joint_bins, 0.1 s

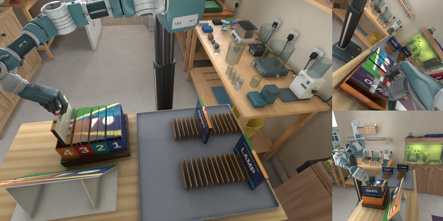R joints 120 101 -124 60 -55 96 58, 289 -619 238, 14 0 -99, 18 98 3, 9, tips 14 36 123, 23 59 125, 6 59 125, -10 43 56, -22 42 51. Torso joints 845. Base. Camera 856 -415 757, -60 27 -76, 40 92 1

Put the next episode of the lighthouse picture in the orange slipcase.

116 119 117 117 149 122 114 0 128 128 128 128 128 128 128 128 128 128 128 128 128 128 128 128 128 128 128
